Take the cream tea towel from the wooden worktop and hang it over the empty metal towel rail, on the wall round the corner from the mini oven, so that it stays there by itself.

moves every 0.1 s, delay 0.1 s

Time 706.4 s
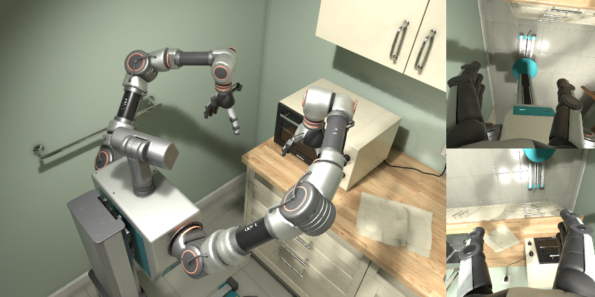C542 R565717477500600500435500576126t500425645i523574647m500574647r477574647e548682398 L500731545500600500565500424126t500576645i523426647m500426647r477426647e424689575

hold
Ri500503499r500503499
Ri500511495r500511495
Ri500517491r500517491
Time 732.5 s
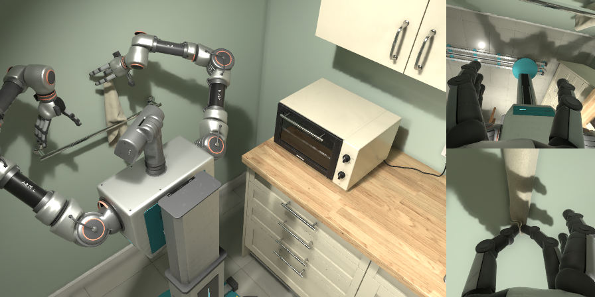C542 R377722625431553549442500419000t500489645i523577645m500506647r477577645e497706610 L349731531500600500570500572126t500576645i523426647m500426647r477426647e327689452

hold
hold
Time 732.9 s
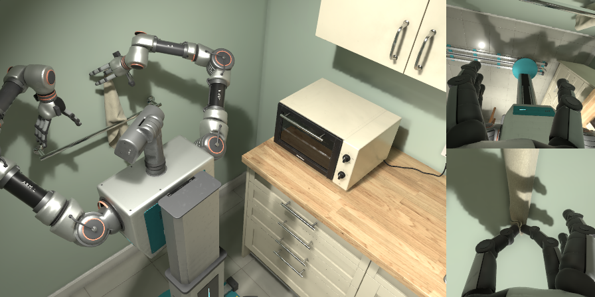C542 R377722625431553549442500419000t500489645i523577645m500506647r477577645e497706610 L349731531500600500570500572126t500576645i523426647m500426647r477426647e327689452

hold
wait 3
R507503492499499498500
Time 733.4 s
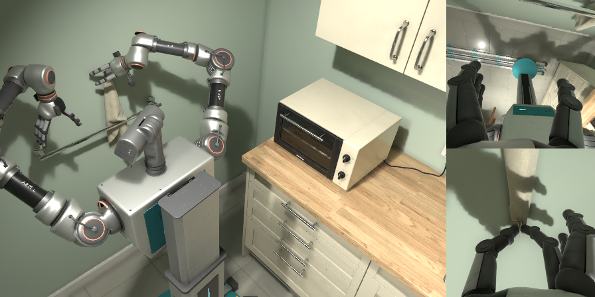C542 R377722625431553549442500419000t500489645i523577645m500506647r477577645e497706610 L349731531500600500570500572126t500576645i523426647m500426647r477426647e327689452

R515507484498497496500
R521509477497496495500
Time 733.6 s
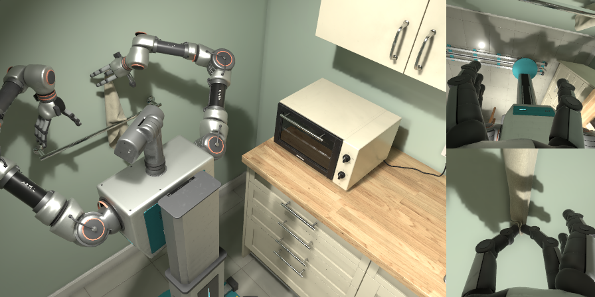C542 R379724621432556547444500417000t500489645i523577645m500506647r477577645e499707610 L349731531500600500570500572126t500576645i523426647m500426647r477426647e327689452

R526511472496496493500
R529515468495495491500e516501498
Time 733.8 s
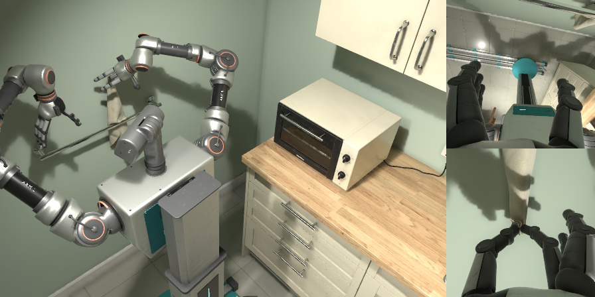C542 R385726615433560543446501416000t500489645i523577645m500506647r477577645e503708610 L350731531500600500570500572126t500576645i523426647m500426647r477426647e327689452

R531519465494495490500e517502498
R530524465494494490500e515505499
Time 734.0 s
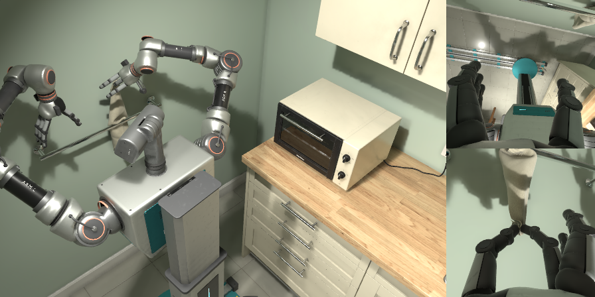C542 R392730607436566538449501414000t500489645i523577645m500506647r477577645e507708610 L350731531500600500570500572126t500576645i523426647m500426647r477426647e327689452

R529529467494494490500e513508500
R527535470494495490500e511509501
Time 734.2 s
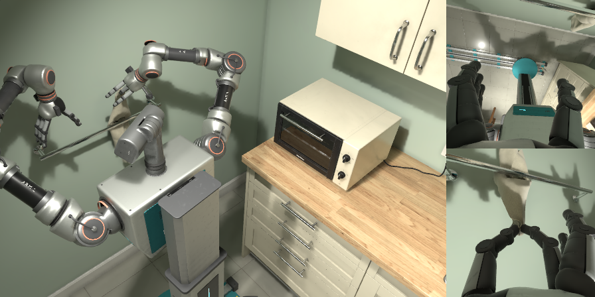C542 R398737600439572533453501411000t500489645i523577645m500506647r477577645e510710610 L349731531500600500570500572126t500576645i523426647m500426647r477426647e327689452

R524539473495495490500
R521543477495495491500
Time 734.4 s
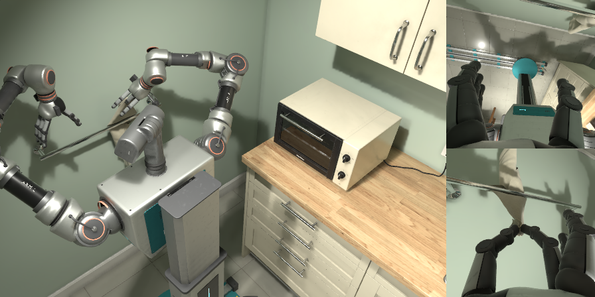C542 R404745593443577528457501410000t500489645i523577645m500506647r477577645e512712610 L350731531500600500570500572126t500576645i523426647m500426647r477426647e327689452

R518546479496496491500
R515548483496497492500
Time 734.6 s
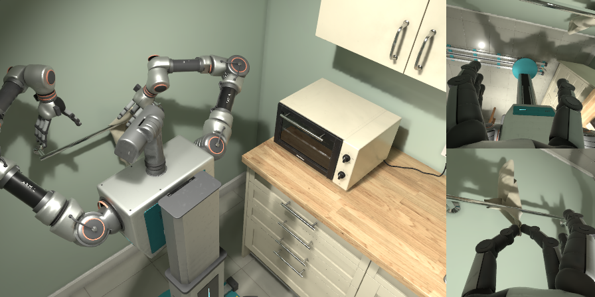C542 R408755589447581524459501409000t500489645i523577645m500506647r477577645e513715611 L350731531500600500570500572126t500576645i523426647m500426647r477426647e327689452

R511550487497497493500e497511505
R508551491497496493500e494511505
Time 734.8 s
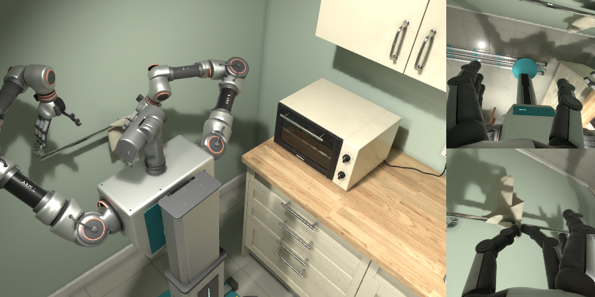C542 R410766586451584521461501408000t500489645i523577645m500506647r477577645e512718612 L349731531500600500570500572126t500576645i523426647m500426647r477426647e327689452

R506552493497496493500e490513507
R503553497497497493500e487514508
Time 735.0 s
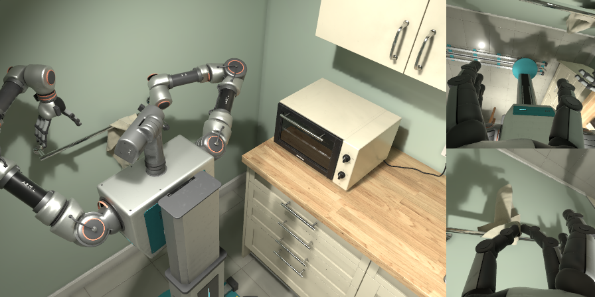C542 R412778584455587518464501407000t500489645i523577645m500506647r477577645e510720614 L350730531500600500570500572126t500576645i523426647m500426647r477426647e327689452

R499552501497497493500e485515509
R496549505e485517508
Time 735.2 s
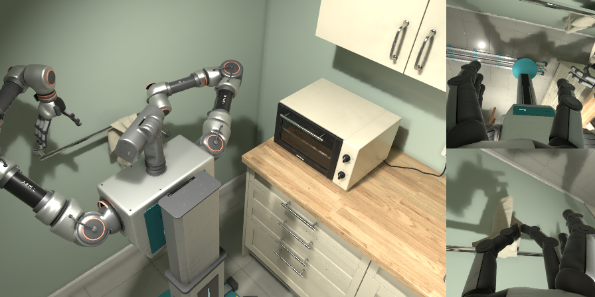C542 R412790584459590515466500406000t500489645i523577645m500506647r477577645e506724616 L350731531500600500570500572126t500576645i523426647m500426647r477426647e327689452

R493547508e487518508
R490545511500500501500e487518507
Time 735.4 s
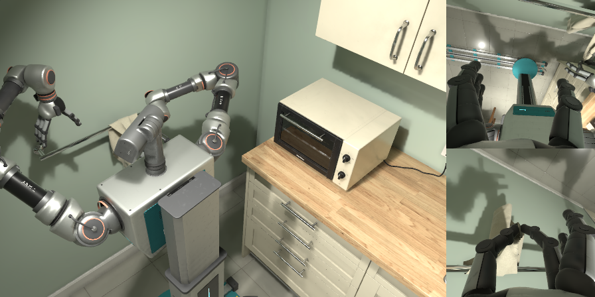C542 R410800586460591514467500406000t500489645i523577645m500506647r477577645e503728618 L349731531500600500570500572126t500576645i523426647m500426647r477426647e327689452

R488544514501500502500e486517506
R485542518501500502500e484517505
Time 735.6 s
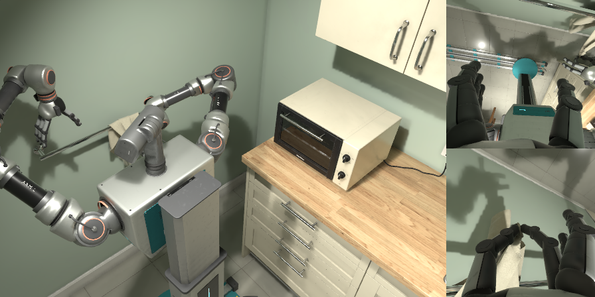C542 R408810589459590515467500406000t500489645i523577645m500506647r477577645e500732619 L350731531500600500570500572126t500576645i523426647m500426647r477426647e327689452

R483540520e484517505
R482539521500500502500e484518504
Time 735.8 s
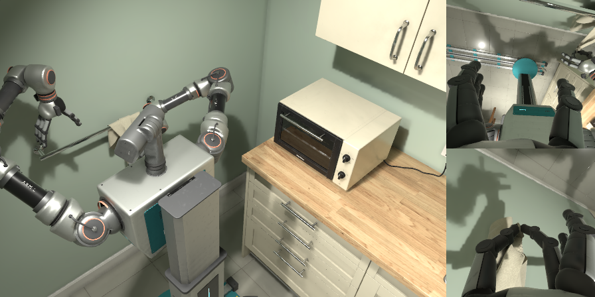C542 R404820593459590515467500406000t500489645i523577645m500506647r477577645e496735620 L349731531500600500570500572126t500576645i523426647m500426647r477426647e327689452

R482538520e482519503
R485534518501500502500e483516502
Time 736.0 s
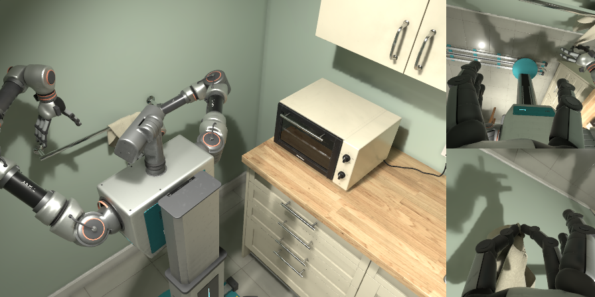C542 R400828597458589515467500406000t500489645i523577645m500506647r477577645e492739621 L349731531500600500570500572126t500576645i523426647m500426647r477426647e327689452

R487529516
R489521513
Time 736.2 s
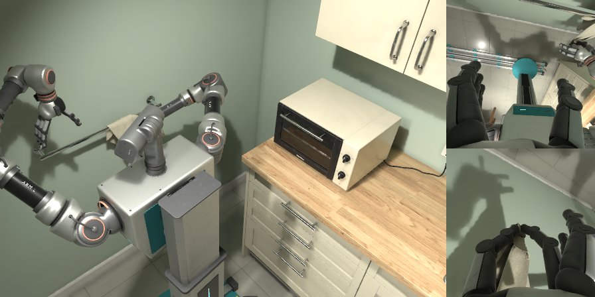C542 R397835601457589515467500406000t500489645i523577645m500506647r477577645e489743622 L349731531500600500570500572126t500576645i523426647m500426647r477426647e327689452

R492514509
R496507505
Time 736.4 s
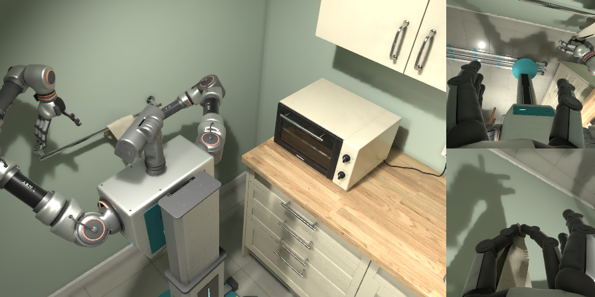C542 R396839603457589515467500406000t500489645i523577645m500506647r477577645e487745622 L349731531500600500570500572126t500576645i523426647m500426647r477426647e327689452

R498502502
R499500500500500501500
